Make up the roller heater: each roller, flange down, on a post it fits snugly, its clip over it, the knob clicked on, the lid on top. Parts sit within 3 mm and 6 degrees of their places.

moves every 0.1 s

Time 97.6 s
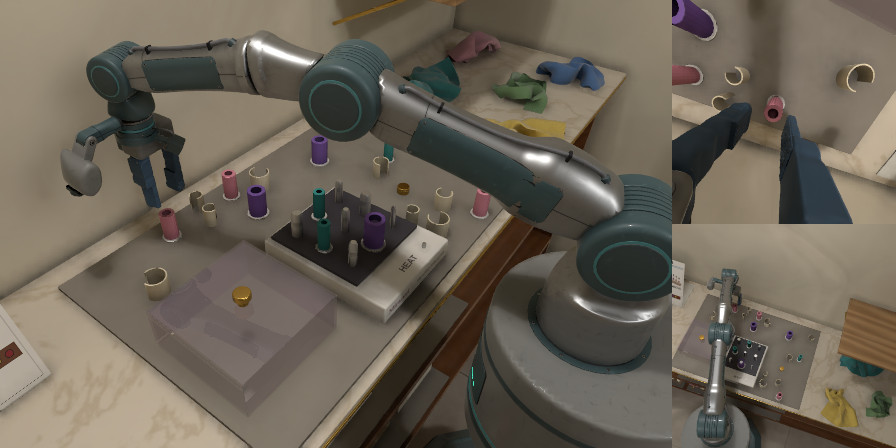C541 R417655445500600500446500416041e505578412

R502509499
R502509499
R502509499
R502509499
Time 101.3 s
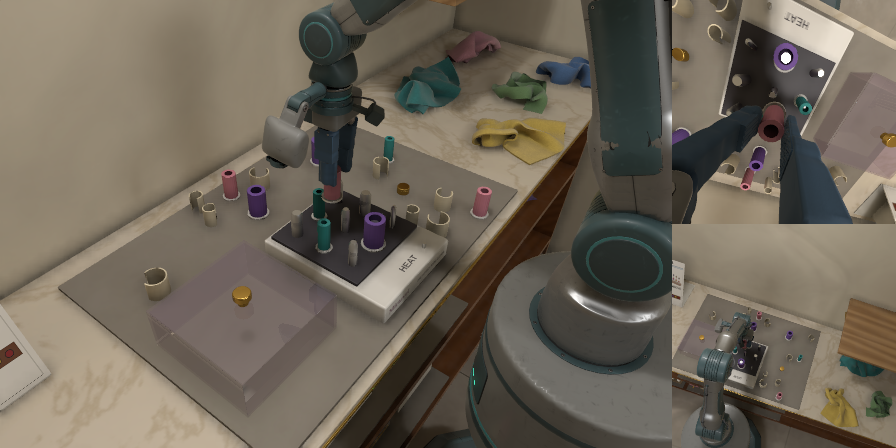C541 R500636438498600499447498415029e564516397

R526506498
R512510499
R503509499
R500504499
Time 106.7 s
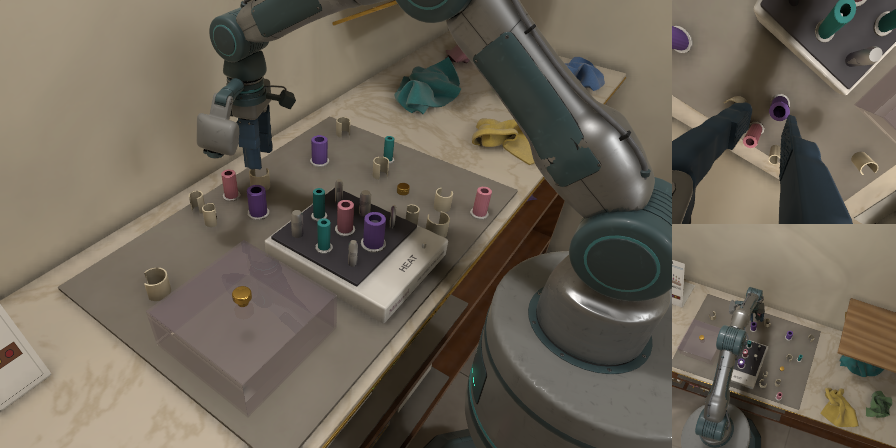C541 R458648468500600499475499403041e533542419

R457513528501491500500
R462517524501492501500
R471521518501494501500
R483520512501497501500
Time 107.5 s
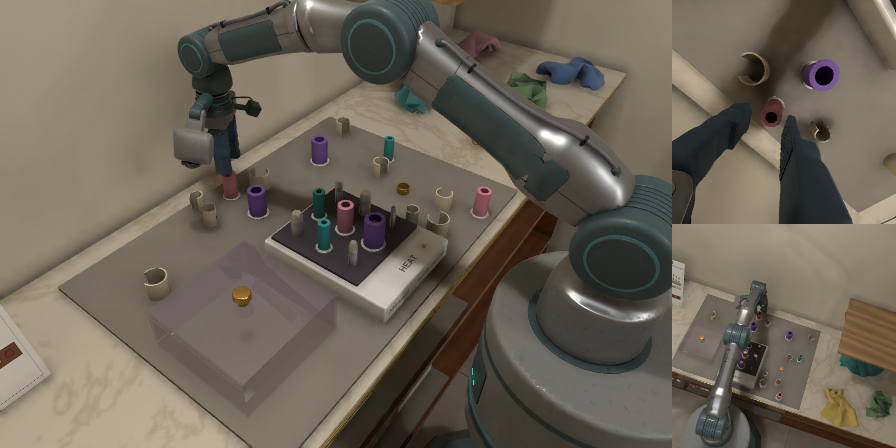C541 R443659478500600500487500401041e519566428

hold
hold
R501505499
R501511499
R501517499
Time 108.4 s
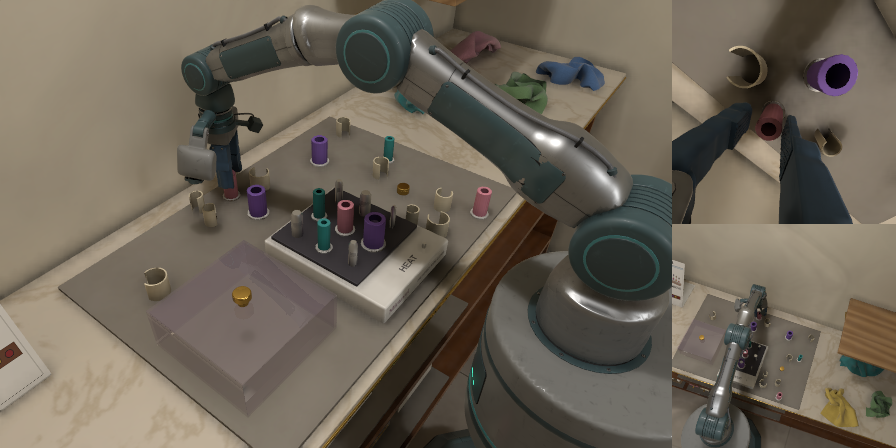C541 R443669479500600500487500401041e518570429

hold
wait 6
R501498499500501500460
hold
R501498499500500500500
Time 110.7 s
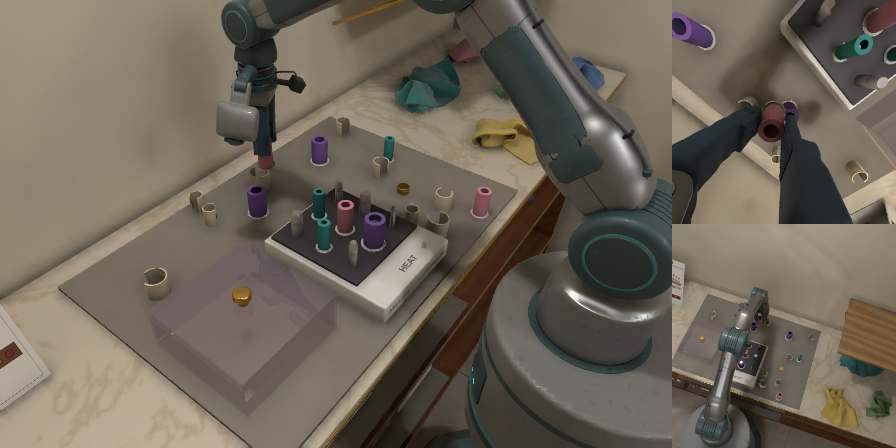C541 R467642471499600500487500401029e538538419

R551477483
R552480483499500499500
R551485483
R551490483
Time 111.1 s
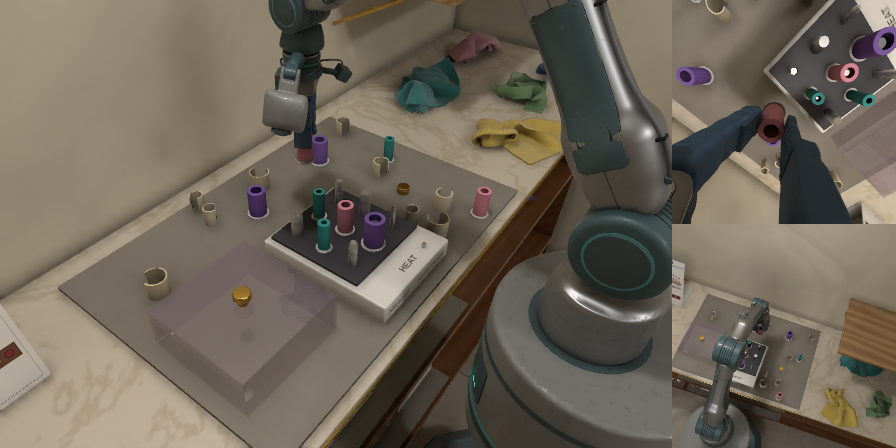C541 R488634465499600500487499401029e554525411

R544499486
R533509489
R519516493
R508515497500499500500
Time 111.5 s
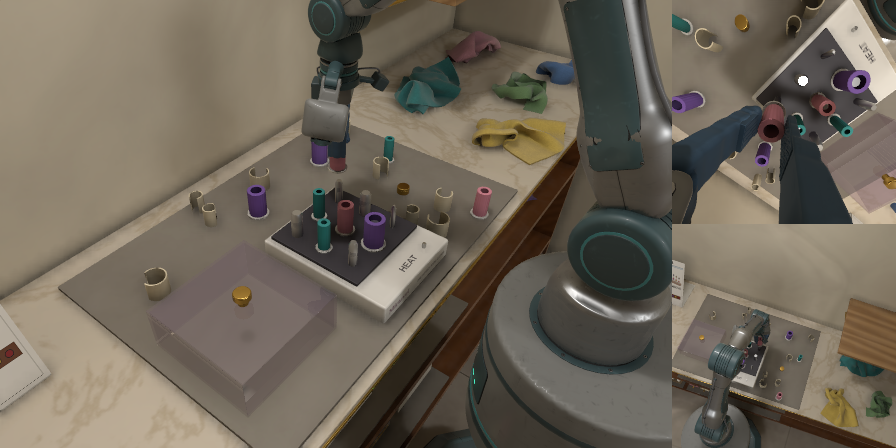C541 R501637460500600499487499401029e561520408

R503510499
R501504499500500500500
hold
hold
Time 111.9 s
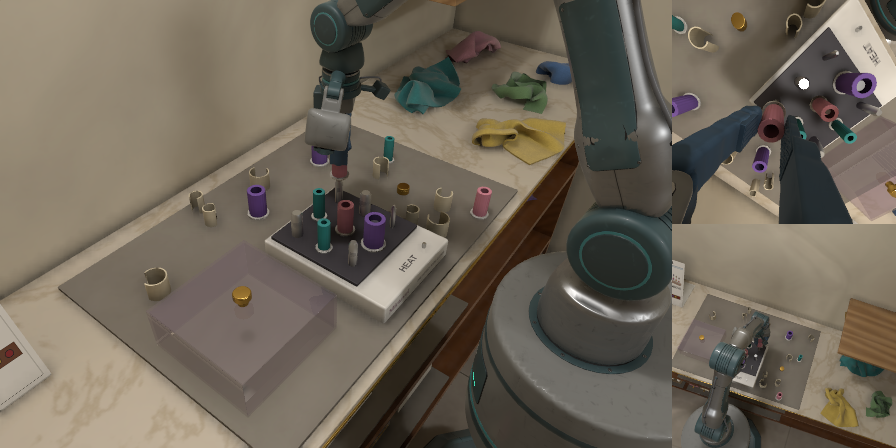C541 R502640460500600499488499401029e560521409

hold
R502502499499500502500
R503507499498500503500
R503513499
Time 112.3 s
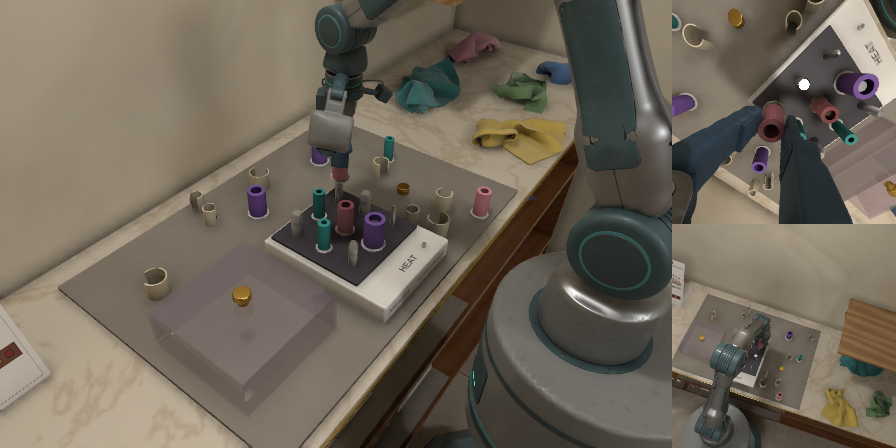C541 R502642460497600497488497401029e561521409

R502519499
R501526499
R501528499
R501523499
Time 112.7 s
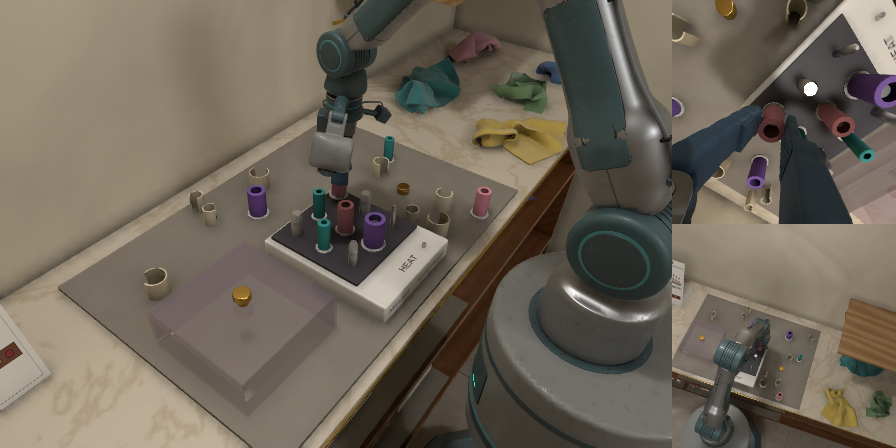C541 R502653460497600497488497401029e557524413

R501514499
R502507499
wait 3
R501499499
hold
hold
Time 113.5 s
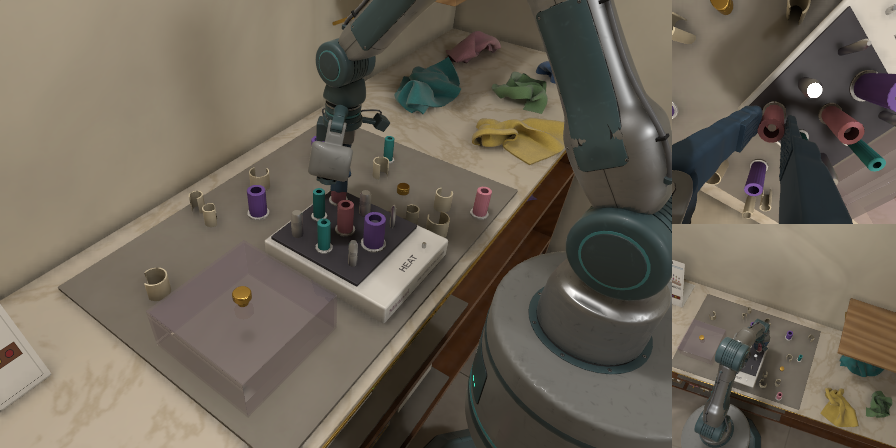C541 R502656460497600497488497401029e555526415

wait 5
R501499499500500500515
R501499498500500500509
R502499498
hold
hold
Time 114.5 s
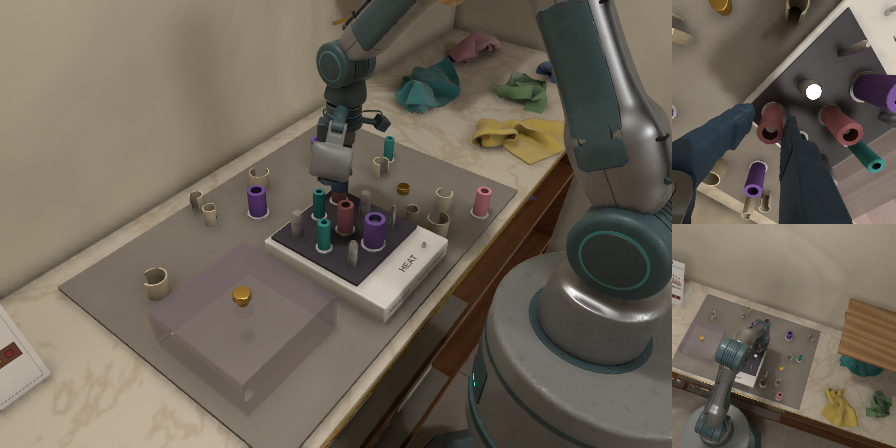C541 R503656460498600497488497401038e555526415

hold
R500496498
R501489498
R501481499
R503474503
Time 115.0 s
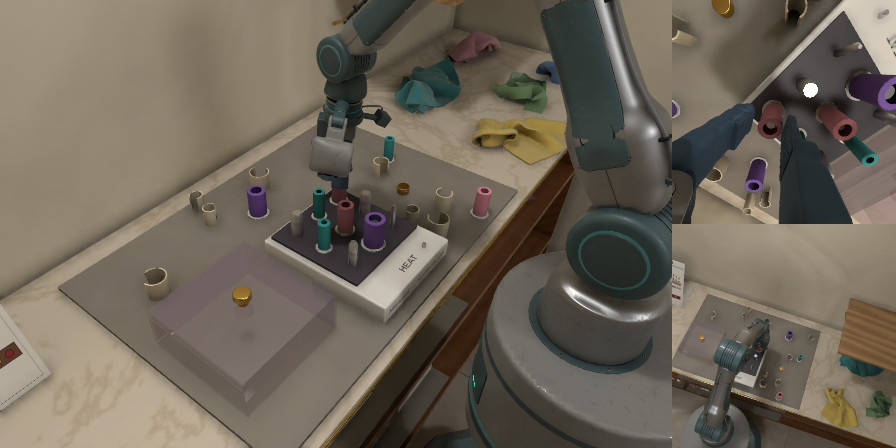C541 R503652460497600497488497401038e557524413

R507473511
R514479526
R521487540
R525496548501501499500
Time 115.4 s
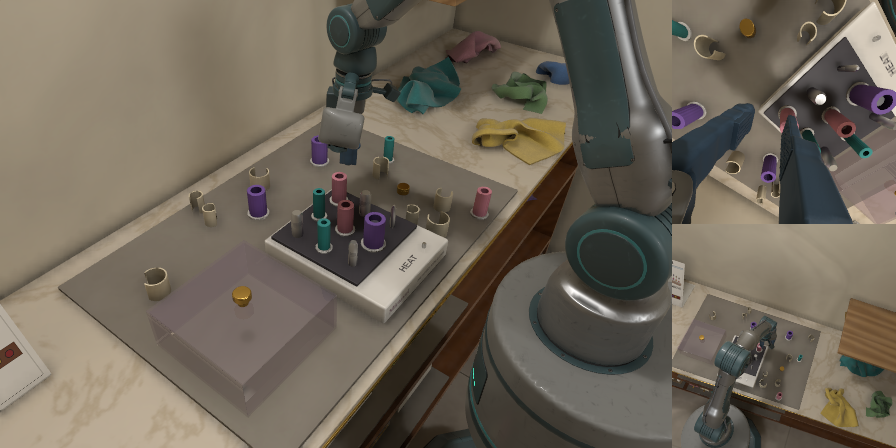C541 R508644470497600497488497401038e561523415

R526501549
R526505549
R526507549502500499500
R526509548
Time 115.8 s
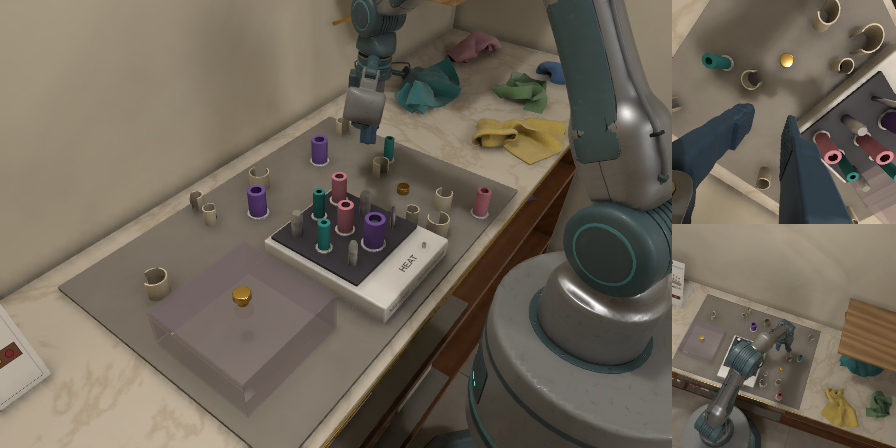C541 R518646490498600498487497401038e563528426

R525511547502501499500
R524514547
R522517544502500499500
R519518535
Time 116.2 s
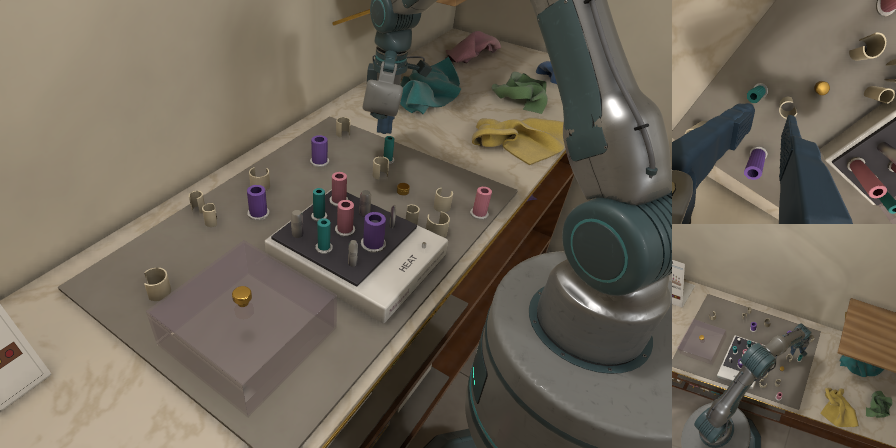C541 R528652510499600499486499401038e565536438

R514517524501500499500
R508515512
R502512504
hold
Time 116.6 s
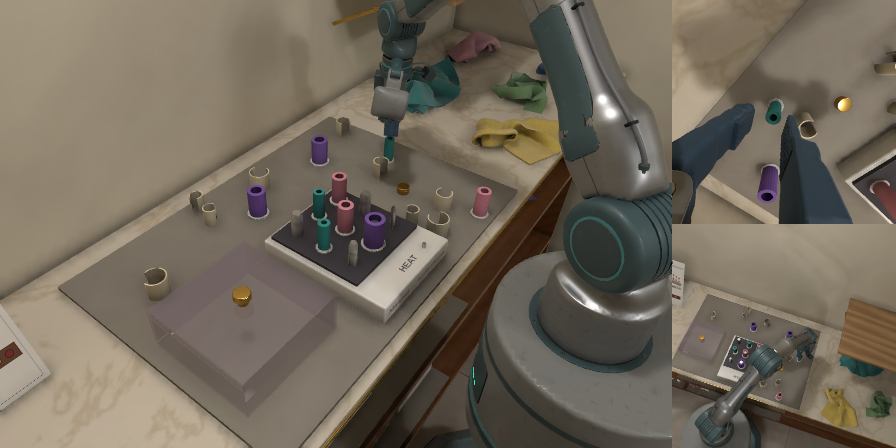C541 R532659516500600499487499401038e565541445

hold
R501498499501500500500
hold
hold
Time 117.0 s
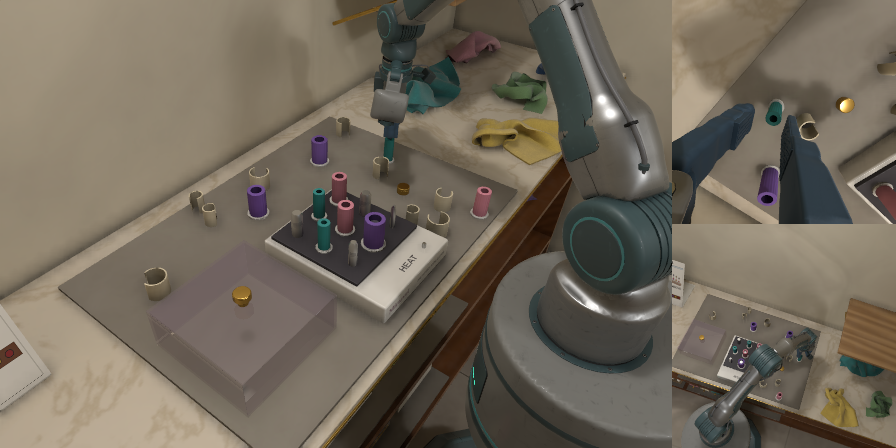C541 R532659517500600500486500401038e565541445

R501504499
R501511499
R501516500
R501516500
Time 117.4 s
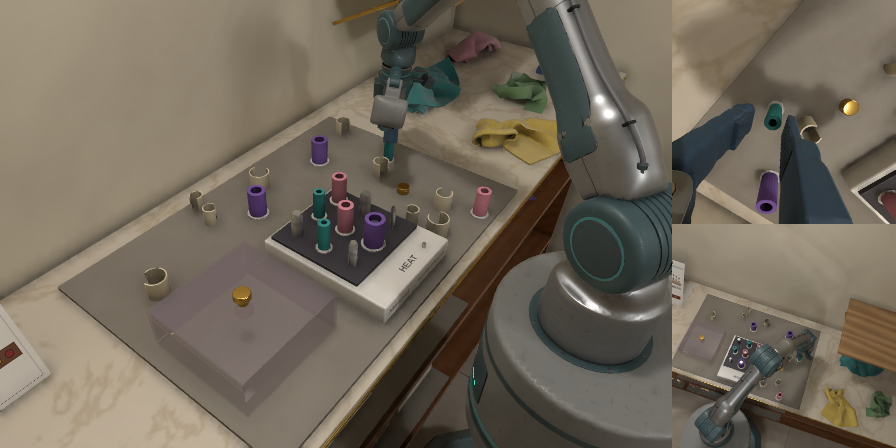C541 R532663517500600500487500401038e564543446

R501513500
R501509499
hold
R501500499
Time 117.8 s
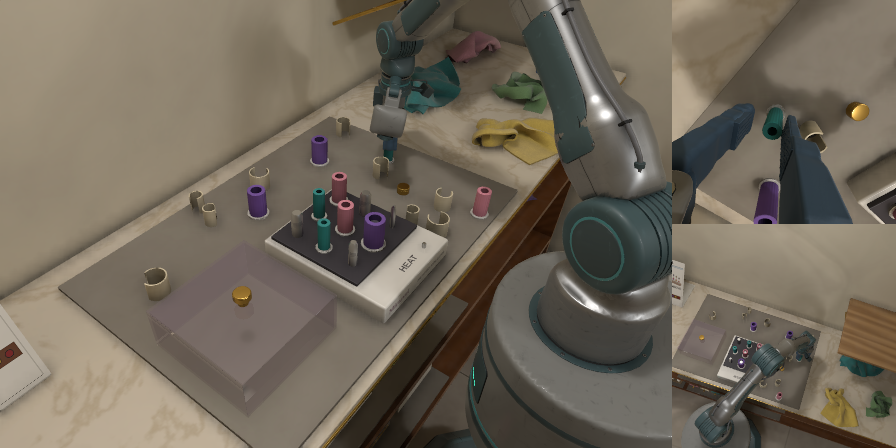C541 R532668517500600500486500401038e564545448

hold
hold
R500499499500500500462
hold
hold
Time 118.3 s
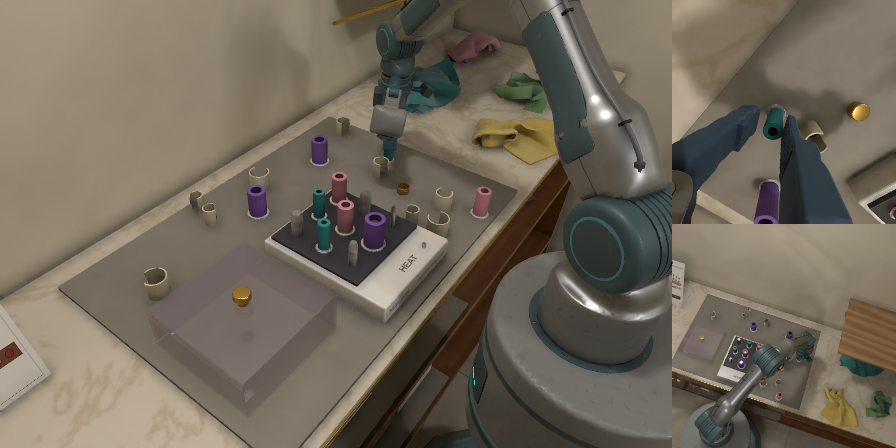C541 R532668517500600500486500401022e564545448

R501498499
hold
hold
R501494499
R501485499
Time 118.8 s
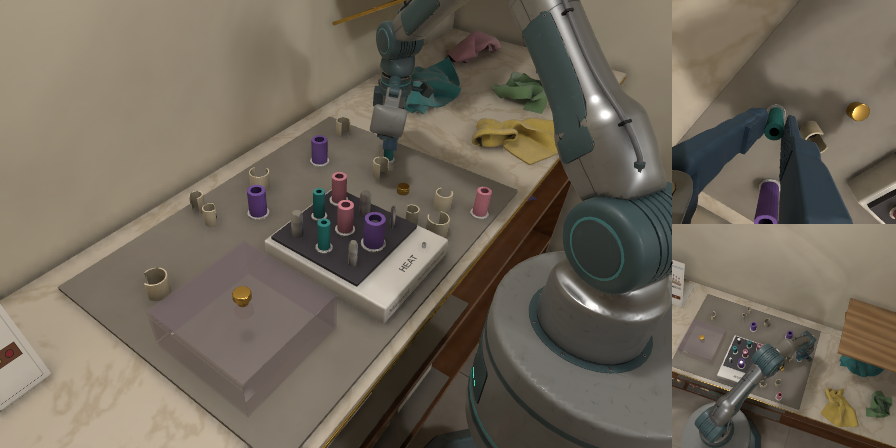C541 R532668517500600500487500401022e564545448

R500473493
R500462483
R499459470
R499462459
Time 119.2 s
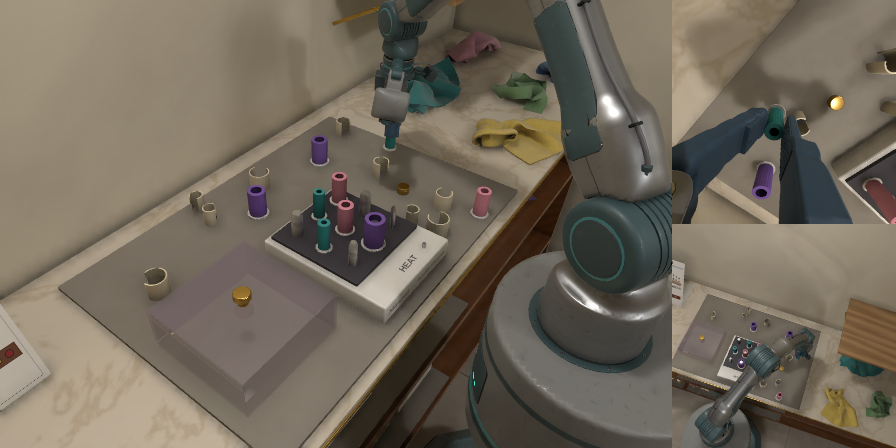C541 R532655511500600500486500401022e566536439

R498468452
R498473448
R498477446
R498480445
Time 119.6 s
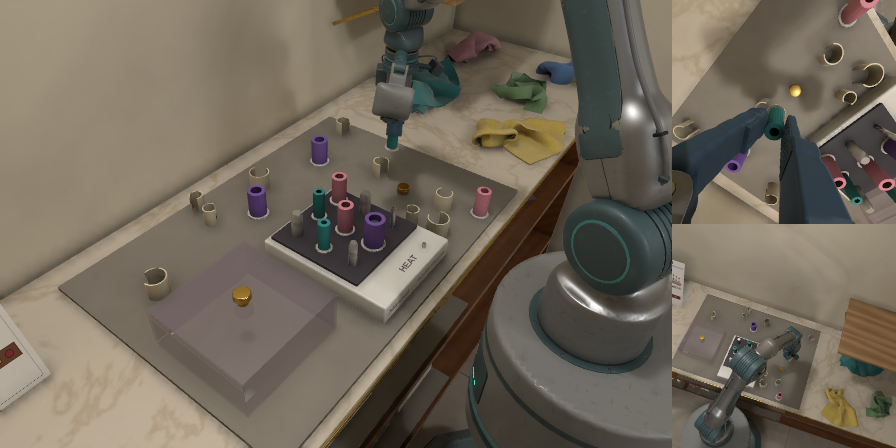C541 R530643491500600501486501401022e570524423

R498482444498499500500
R498484444
R498486443
R498488443
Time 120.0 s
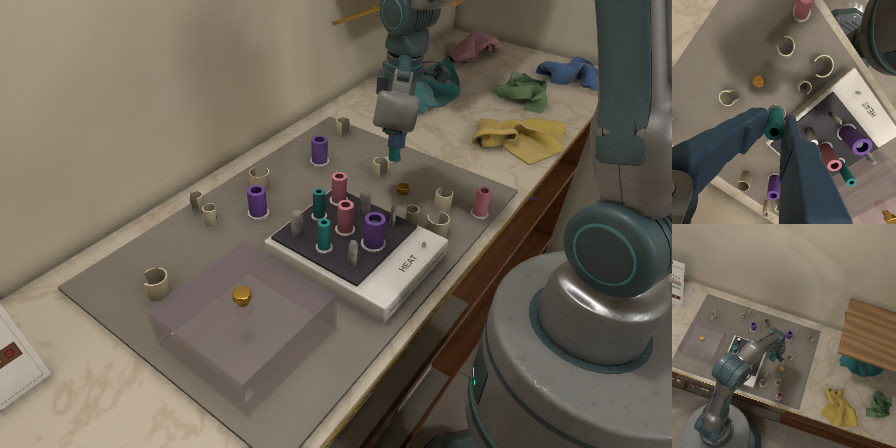C541 R529637469500600500487500401022e574516406

R498491443
R498494445
R498498452
R499504463
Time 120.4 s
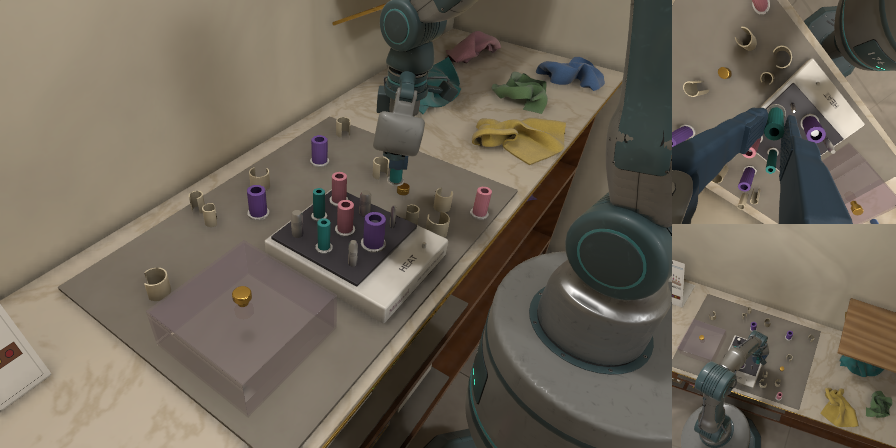C541 R528635447500600500487500401022e580512393

R499509477
R500511489
R500509497
hold
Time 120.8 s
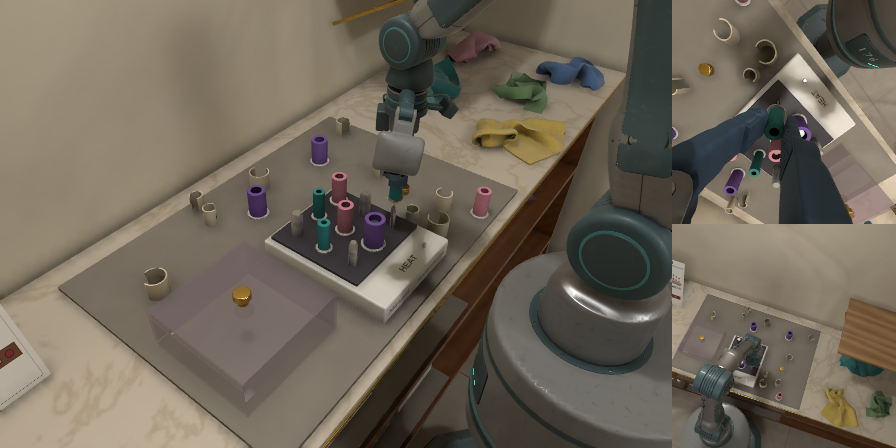C541 R528639441500600499487499401022e580512392

hold
hold
R501499499
hold
hold
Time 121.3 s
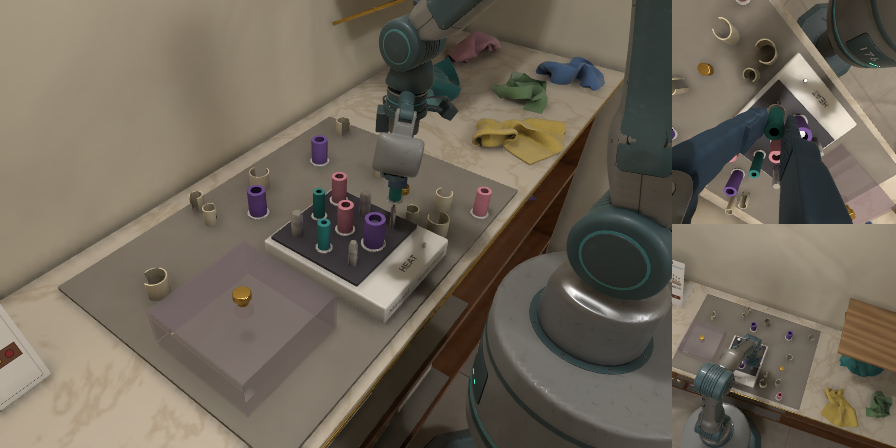C541 R528639442500600499487499401022e579512393

R501500499
hold
hold
hold
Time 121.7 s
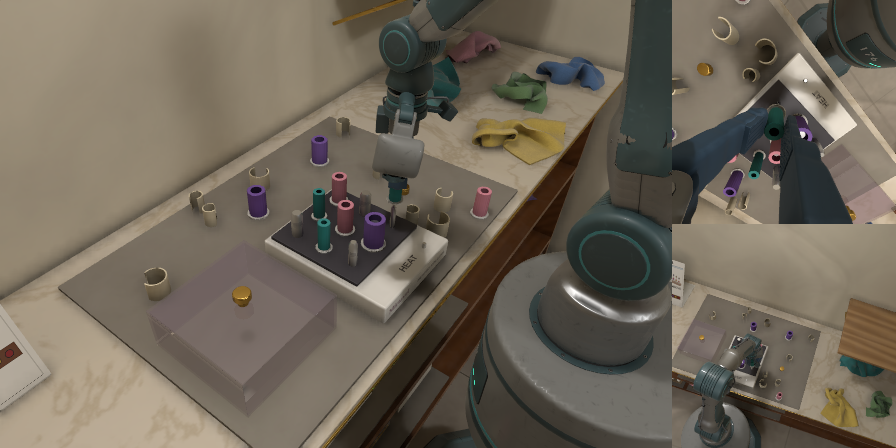C541 R528640442500600499487499401022e579512393

R502503500499500502500
R503509500499500503500
R503515500499500502500
R502520499
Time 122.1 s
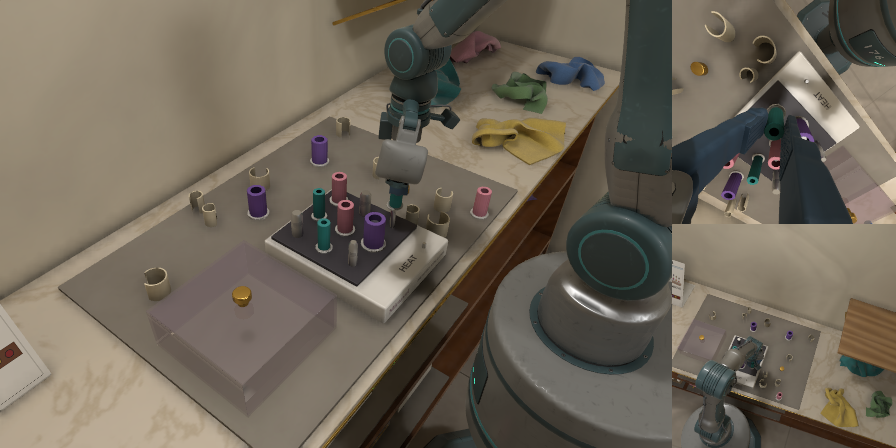C541 R528644442497600497487497401022e578512395

R501526499
R501529499
R501523499
R501515499
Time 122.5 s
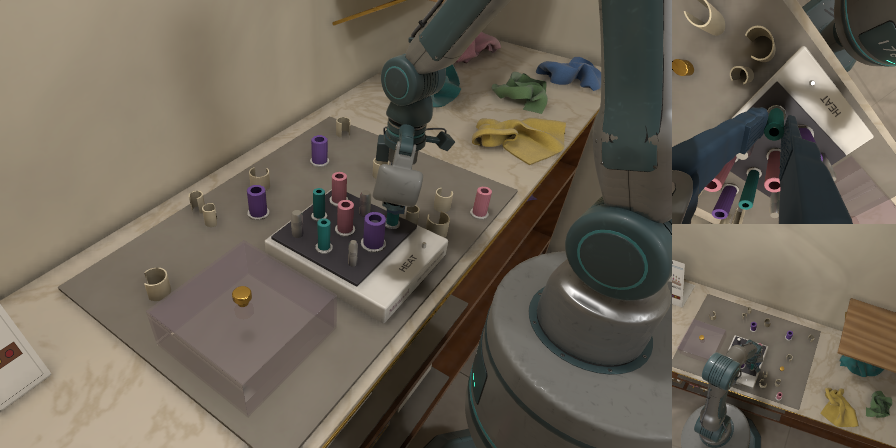C541 R528655442498600498487497401022e572515401

R502507499
hold
hold
R501499499500500500500
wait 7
R501499499500500500519
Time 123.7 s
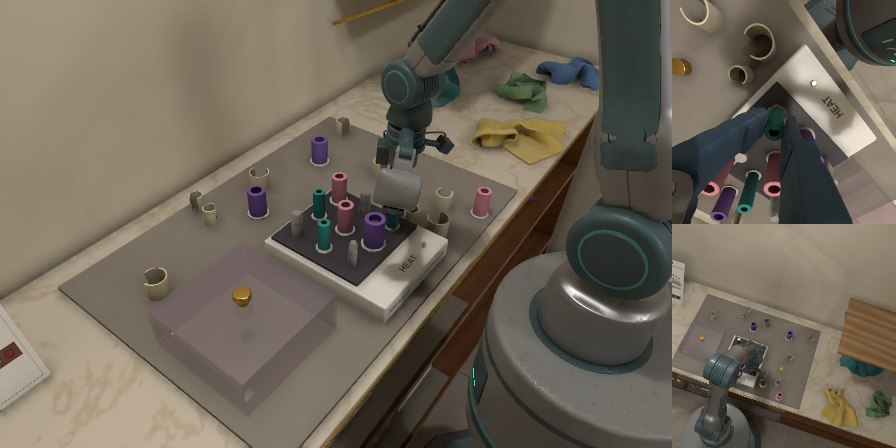C541 R528655442497600498488498401022e571515402

R502500499
R502501498
hold
hold
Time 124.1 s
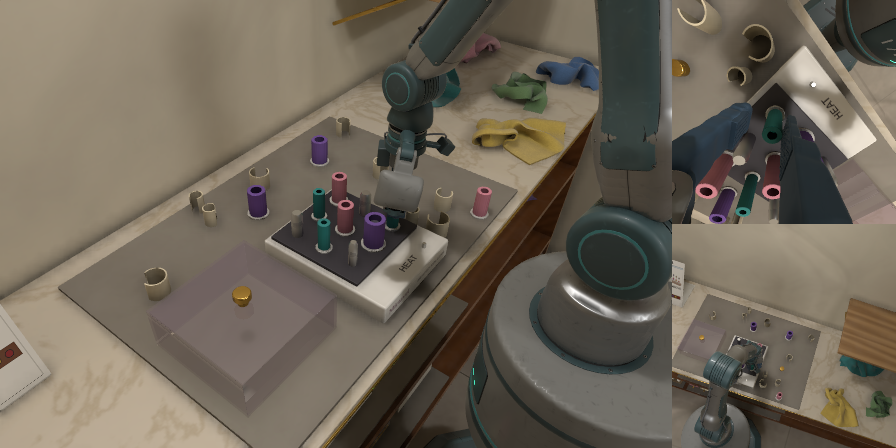C541 R528656441497600498488498401041e571516402

hold
R501496499
R501489498
R502480498
R506474501
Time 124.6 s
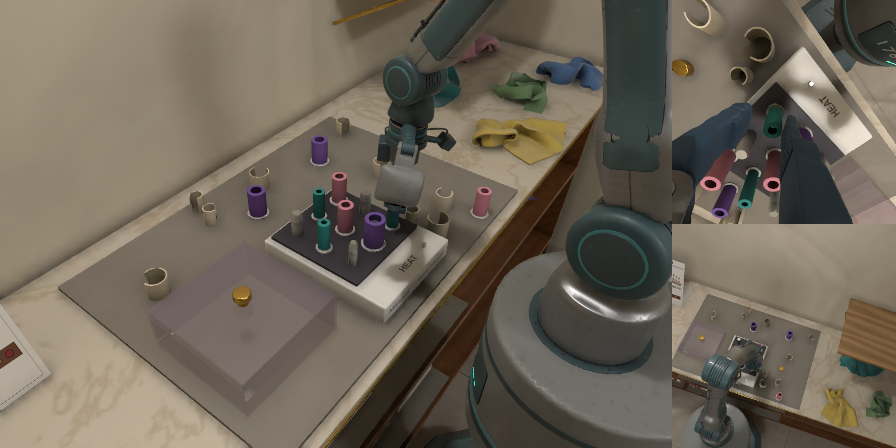C541 R529652441497600498488498401041e573514399

R515473506500499500500
R530480514
R543489521500498499500
R550499525501498499500
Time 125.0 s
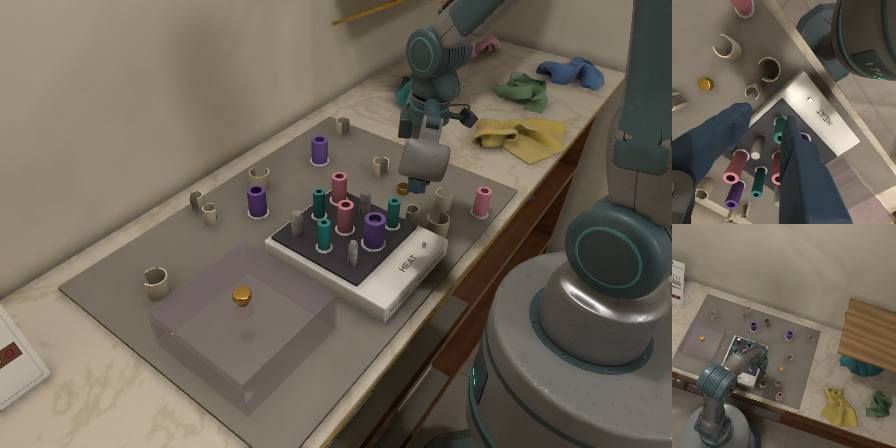C541 R539644446497600498489497401041e582512395

R551505526501498498500
R551509525501498498500
R551513525502498498500
R550516524502498498500
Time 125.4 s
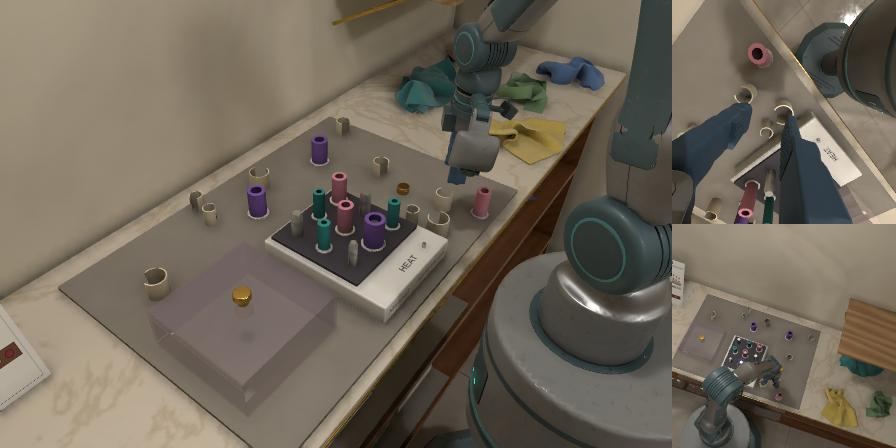C541 R560648457498600498492498400041e586512399

R547519523502498498500
R539520519
R529521513501499498500
R516518507
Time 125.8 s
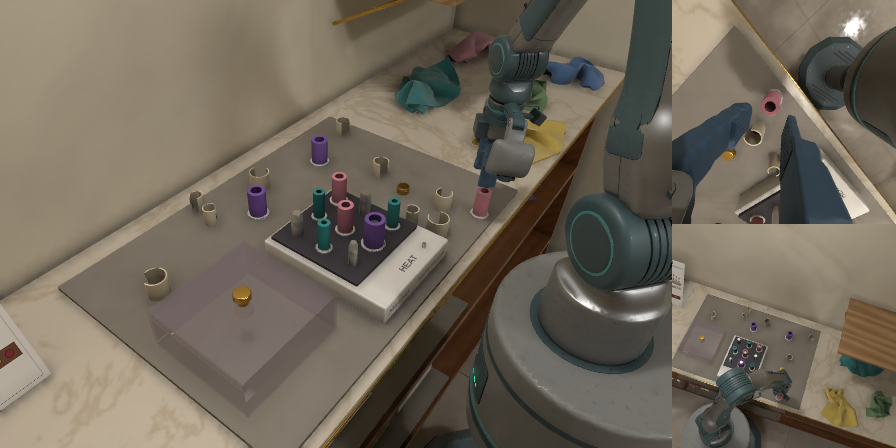C541 R576656465499600499494499400041e589515410

R506513502
R501506499
hold
hold
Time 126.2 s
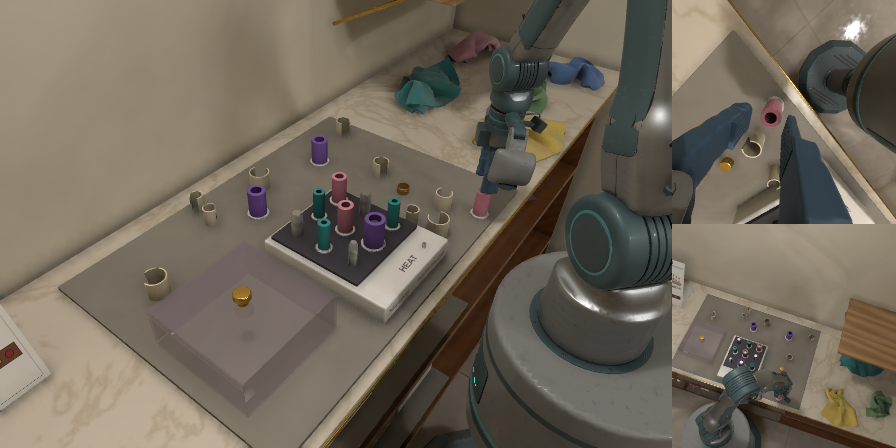C541 R577660465500600500495500400041e588516413

R501500499
R501505499
R501512499
R500517500
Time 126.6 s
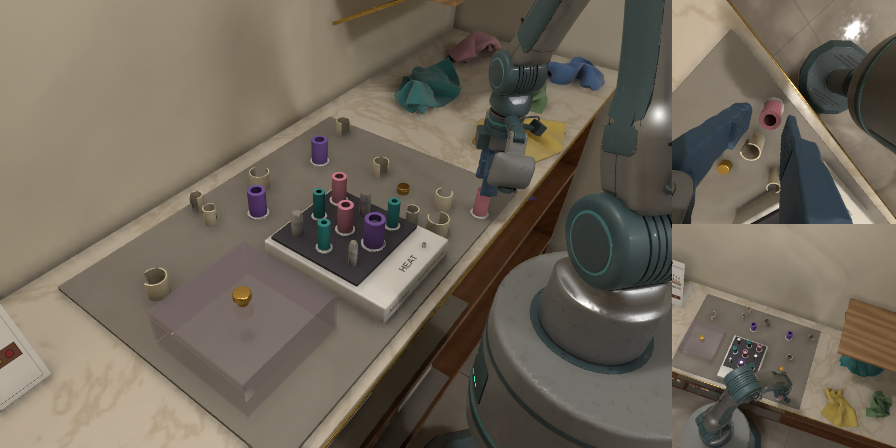C541 R577662466500600500495500400041e588517416

R500518500
R500514500
R501509499
hold
